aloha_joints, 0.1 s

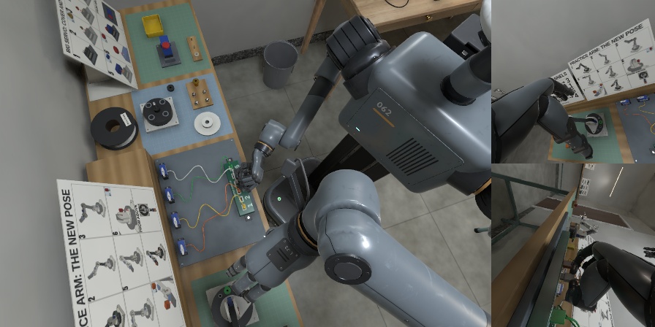R joints -44 23 -22 116 8 12 -69, 388 -234 48, 87 -31 -39, 41 89 21, 3, tips 17 31 107, 25 56 109, 6 45 63, -14 43 56. L joints 96 48 -59 98 -108 94 -112, 522 -21 462, 0 0 -100, -100 0 0, 96, tips 17 13 122, 29 -106 123, 6 -107 125, -18 -107 121. Torso joints 755. Camera 568 -50 993, -25 -21 -94, -75 66 5
[1.681, 0.838, -1.032, 1.710, -1.892, 1.638, -1.956, 1.00, 0.017, 0.013, 0.122, 0.029, -0.106, 0.123, 0.006, -0.107, 0.125, -0.018, -0.107, 0.121, -0.764, 0.399, -0.391, 2.025, 0.145, 0.205, -1.200, 0.03, 0.017, 0.031, 0.107, 0.025, 0.056, 0.109, 0.006, 0.045, 0.063, -0.014, 0.043, 0.056, 0.755]

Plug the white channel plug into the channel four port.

[1.681, 0.835, -1.033, 1.706, -1.892, 1.637, -1.957, 1.00, 0.017, 0.013, 0.122, 0.029, -0.106, 0.123, 0.006, -0.107, 0.125, -0.018, -0.107, 0.121, -0.754, 0.413, -0.393, 2.012, 0.150, 0.215, -1.194, 0.00, 0.021, 0.047, 0.100, 0.024, 0.041, 0.100, 0.006, 0.045, 0.063, -0.013, 0.043, 0.056, 0.755]
